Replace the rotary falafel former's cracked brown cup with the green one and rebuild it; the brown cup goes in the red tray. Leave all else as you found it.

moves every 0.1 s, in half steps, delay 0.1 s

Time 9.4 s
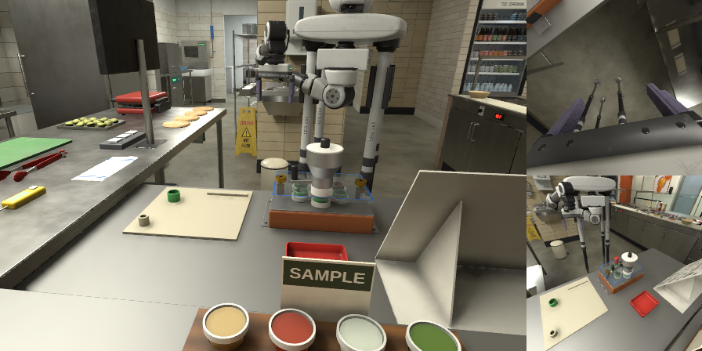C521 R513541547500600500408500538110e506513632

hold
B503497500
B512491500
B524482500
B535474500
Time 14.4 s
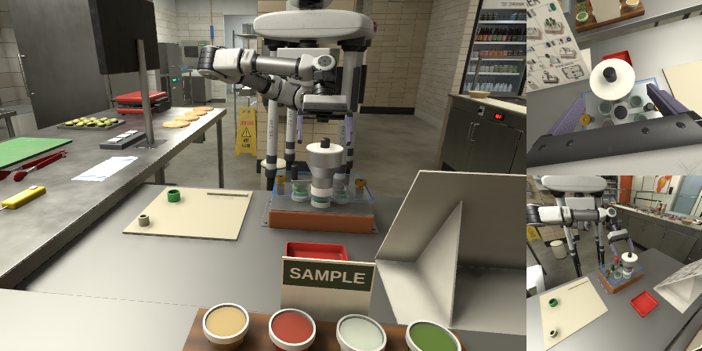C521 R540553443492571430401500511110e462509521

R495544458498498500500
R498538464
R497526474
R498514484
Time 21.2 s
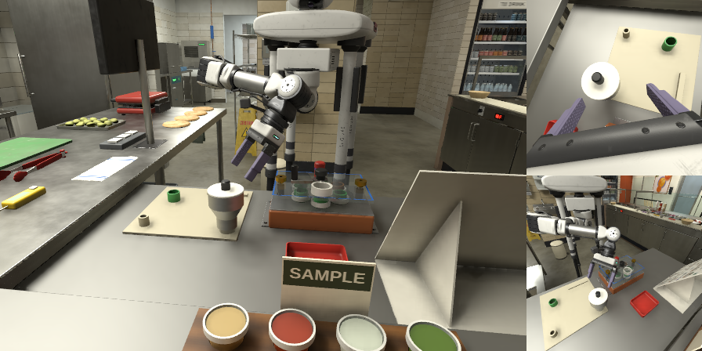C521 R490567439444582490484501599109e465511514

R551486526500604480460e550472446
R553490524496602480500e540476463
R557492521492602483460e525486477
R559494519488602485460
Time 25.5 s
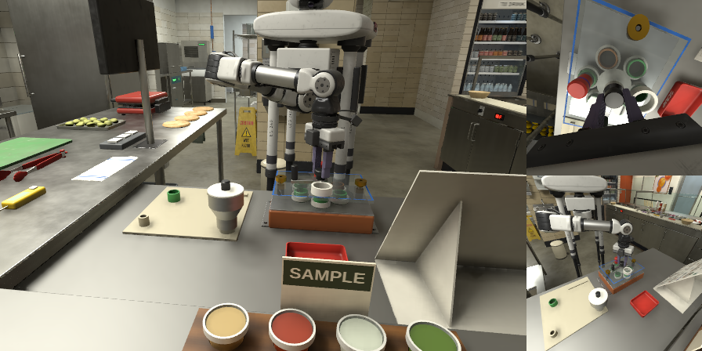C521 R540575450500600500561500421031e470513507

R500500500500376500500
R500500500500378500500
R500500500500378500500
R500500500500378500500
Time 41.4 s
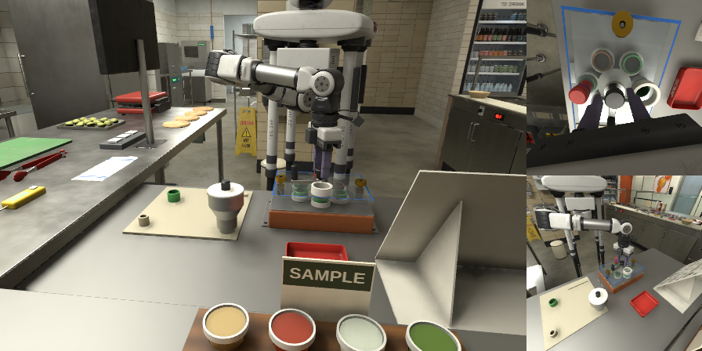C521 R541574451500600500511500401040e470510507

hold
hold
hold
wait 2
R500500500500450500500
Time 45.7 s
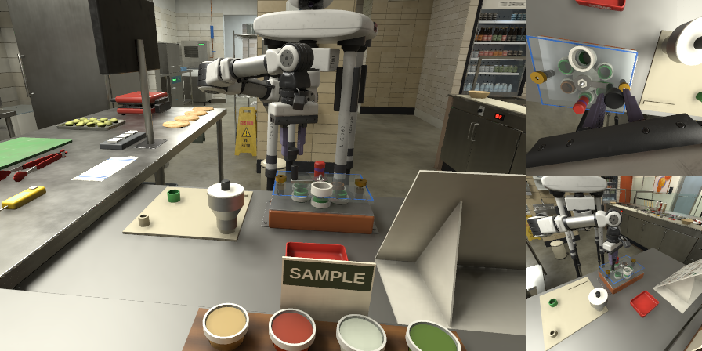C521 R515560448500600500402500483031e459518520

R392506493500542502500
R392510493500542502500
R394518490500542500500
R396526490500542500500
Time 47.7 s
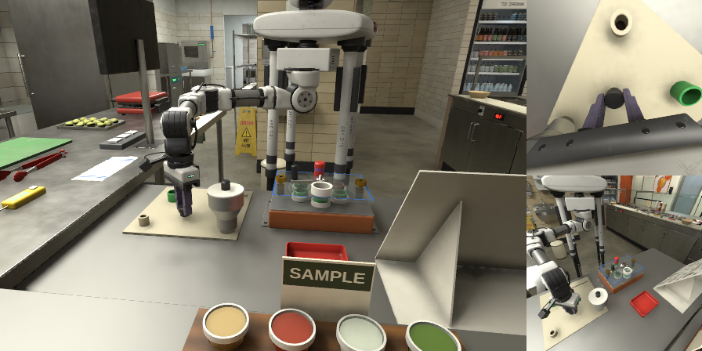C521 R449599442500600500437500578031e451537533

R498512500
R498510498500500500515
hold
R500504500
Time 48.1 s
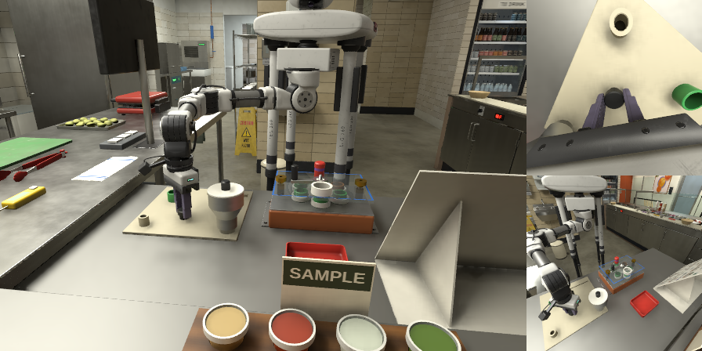C521 R449601442500600500437500578031e451538533

hold
hold
hold
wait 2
R502478500
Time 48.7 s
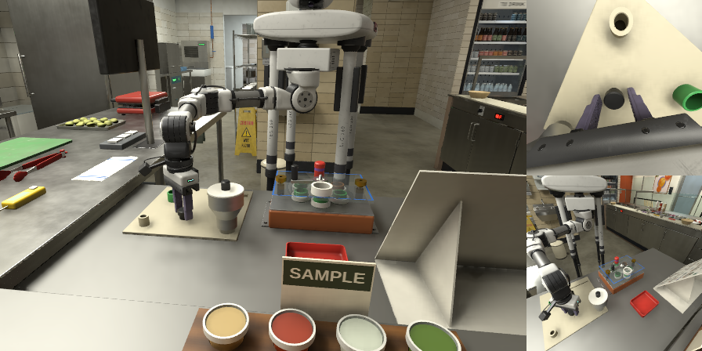C521 R449602442500600500437500578046e451538533

R502454500
R508428501500494500500
R521412504502486500500
R543408505502478500500
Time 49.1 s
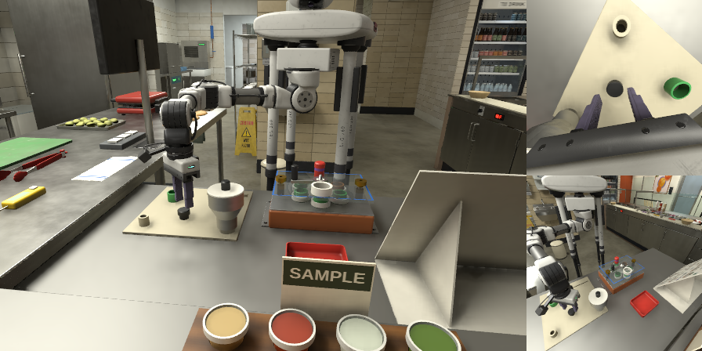C521 R451588443500600500434500575046e452531533

R565412508500472500488
R584424512500468500500
R596436515500468500500
R604448514500468500500
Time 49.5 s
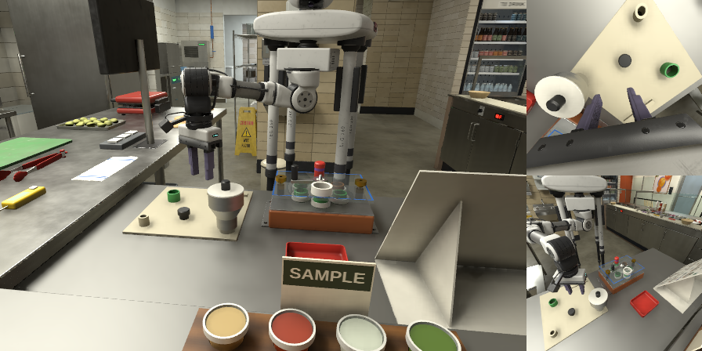C521 R468571445500600500419500559034e452523534

R606456514502468500500
R608466513502468500500
R610474513500468498500
R614482513500468498500
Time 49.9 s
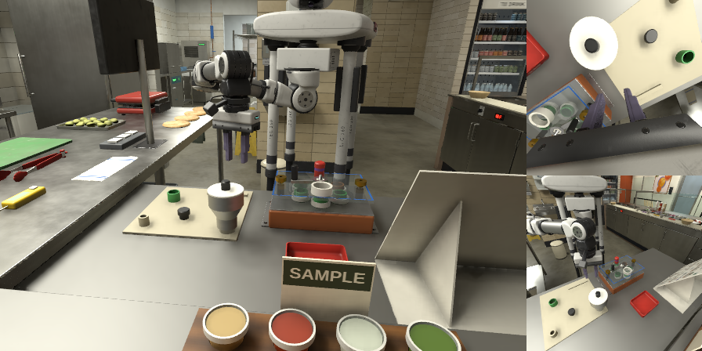C521 R491563448500600500407500538034e455518530

R614486513502468500500
R616494512502468500500
R610502511500470498500
R588516510500478498500
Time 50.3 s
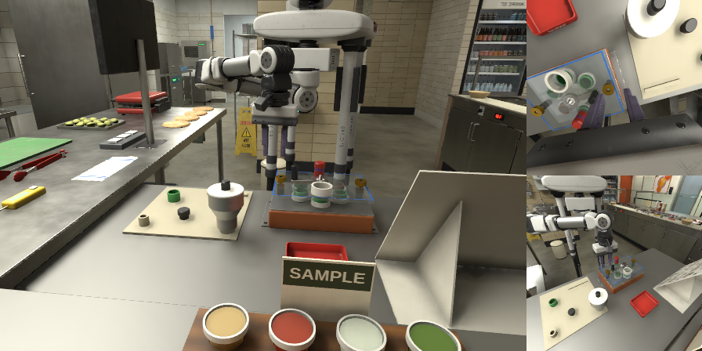C521 R515562451499600500401499515034e459516521

R559526507
R529524503500496500500
R508516501
R502508500500500498500
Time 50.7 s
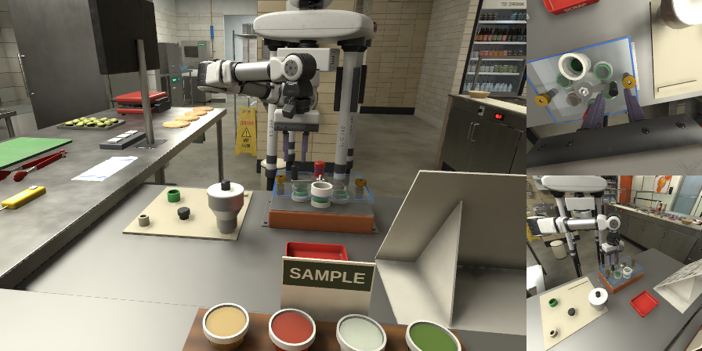C521 R523566452499600500401499510034e461518517

R500504500
hold
hold
hold
R500514500
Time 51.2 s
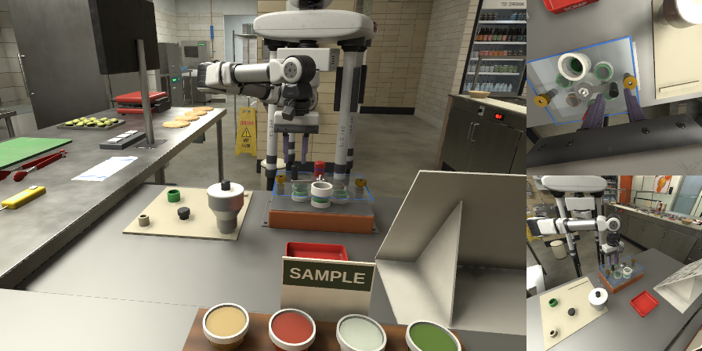C521 R523567452500600500401500510034e461519517

R500530500
R500538500
R502538500500502500500
R502530500
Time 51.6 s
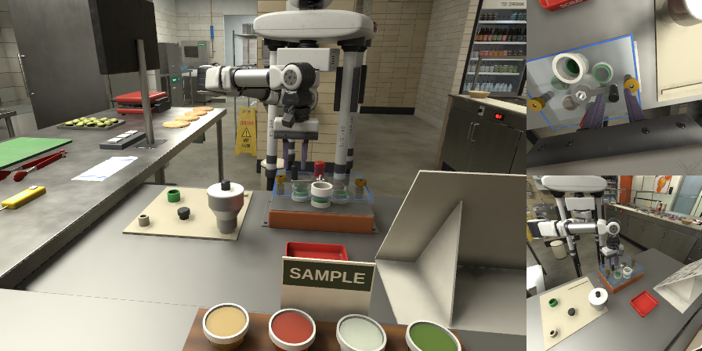C521 R523573452500600500401500511034e460522517

R500518500
R500508500
hold
hold
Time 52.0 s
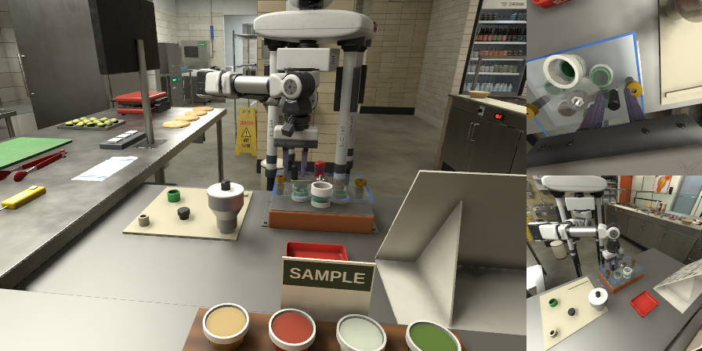C521 R523576452500600500401500511034e460523517

R500500500500500500474
hold
hold
hold
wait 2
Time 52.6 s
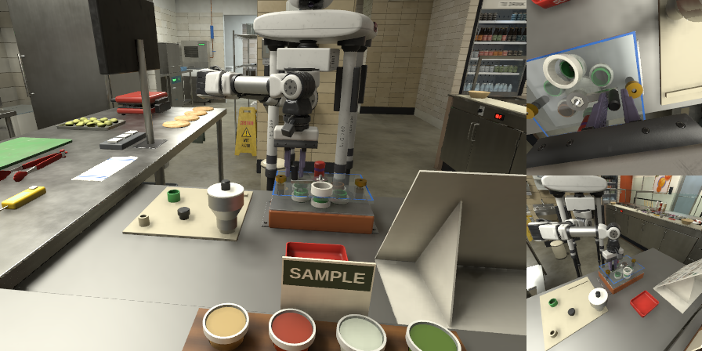C521 R523576452500600500401500511018e460523517

hold
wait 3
R500496498
R500490498
R502478500
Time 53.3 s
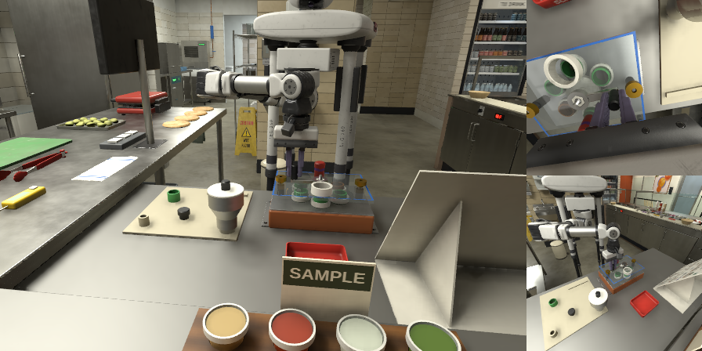C521 R523576452500600500401500511017e460523517

R502470502
R500464500
R496460500
R479454507500506500500
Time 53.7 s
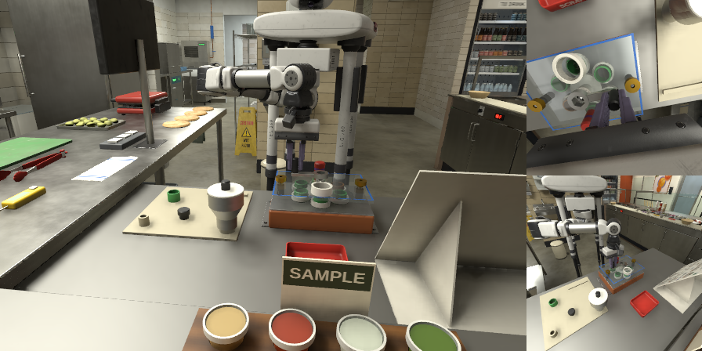C521 R523569452500600500401500511017e461519517

R454454516500514500500
R424472525500522500500
R405494533502530500500
R397514534502534500500
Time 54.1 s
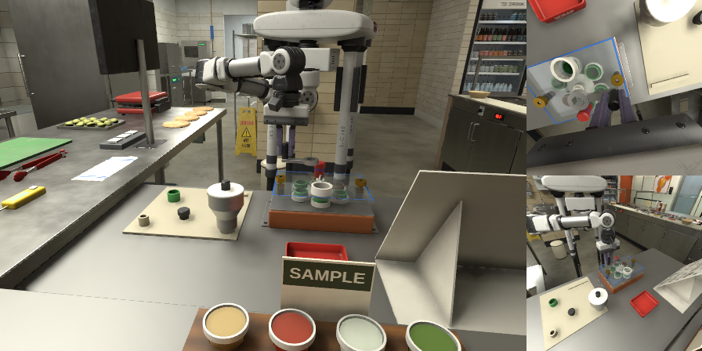C521 R511562456500600500403500523017e455517529

R397526532500534500500
R401540530500534500500
R407550527500534502500
R413562526500534502500
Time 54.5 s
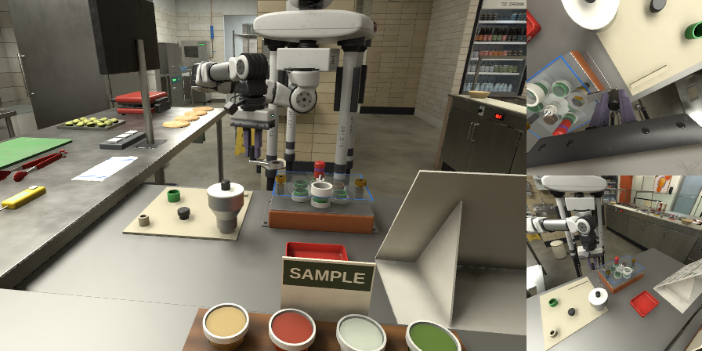C521 R490569463501600500412500547017e450522545

R420574524500534500500
R436588520500532500500
R455592515500530500500
R477578511500522500500
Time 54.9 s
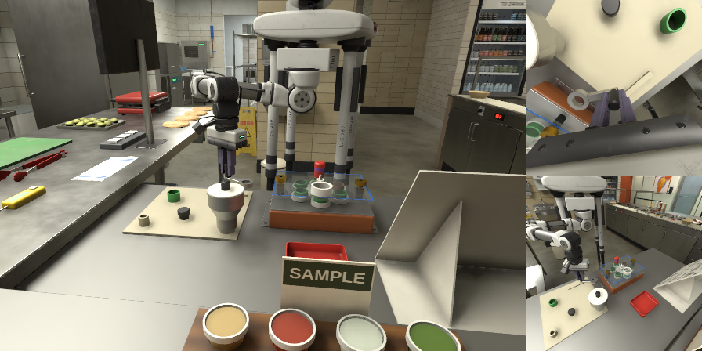C521 R474586467500600501426500567017e448531554

R491556505
R496530502498504502500
hold
R500500500500500500500
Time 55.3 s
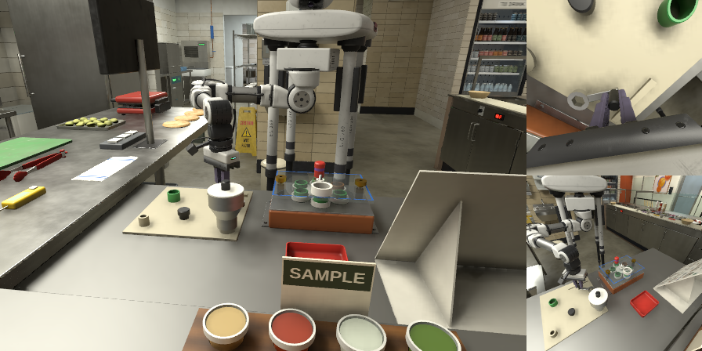C521 R472596468500600500431500573017e447534555

hold
hold
R502504502
R502510502
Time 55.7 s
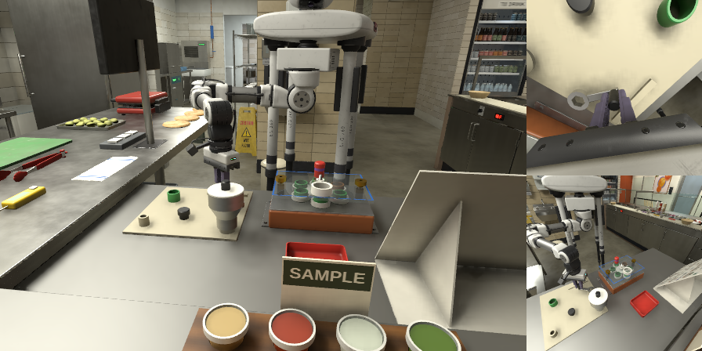C521 R472596468500600500431500573017e447535555

R500512502
R498508500500500500517
R498506500
hold
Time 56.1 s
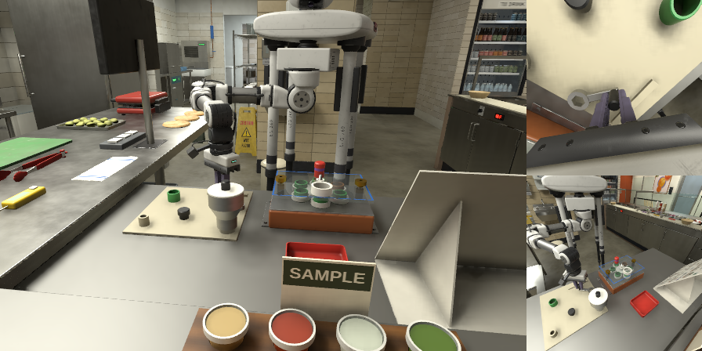C521 R472598468500600500431500573017e447535555

hold
hold
hold
hold
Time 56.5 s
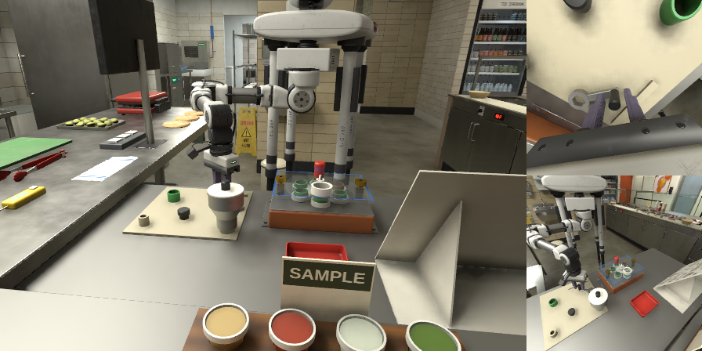C521 R472598468500600500431500573034e447536555

R500490502
R500478502
R500462502
R504452500500504500500
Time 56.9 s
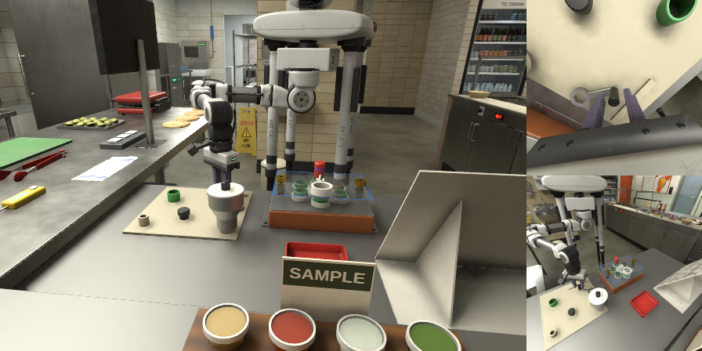C521 R472594469500600500431500573034e447533555

R515452494500530500500
R527460491500560500500
R533468488500586500500
R533474486500602500509
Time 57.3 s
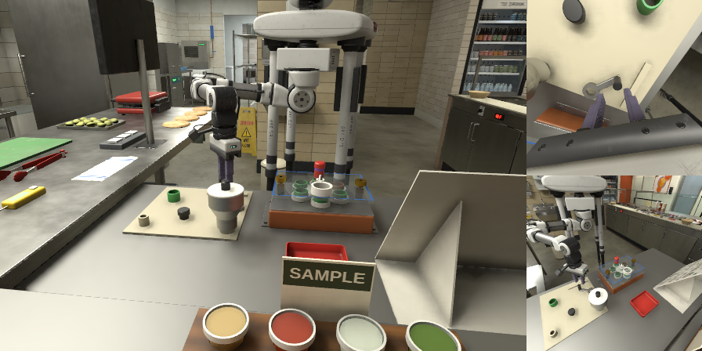C521 R477585467500600500464500593034e448527553

R533476486500608500500e505476477
R533478486500610500500e505480477
R537480486500610500500e507472477
R537480486500608500500
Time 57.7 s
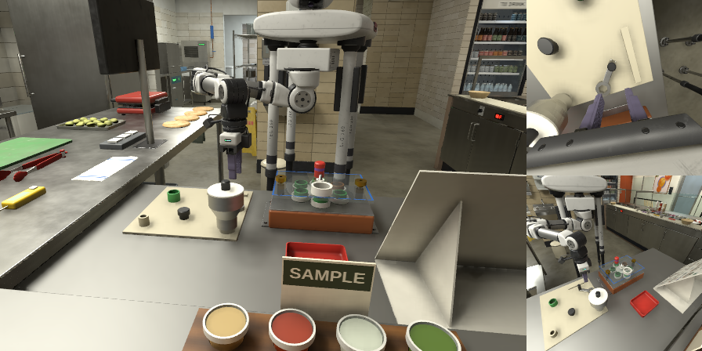C521 R484580464500600500542500591043e449522548

R537482488500608500500
R537484486498610500500
R537486488500610500500
R537486488500610500500
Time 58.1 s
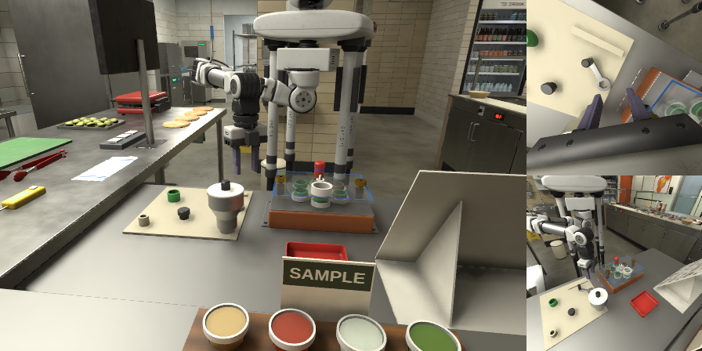C521 R492577461500600500594500533043e452514542

R537486486500610500500
R537486486498608500500e511484475
R537488486500608500500e507498473
R537488486500610500500e509496473
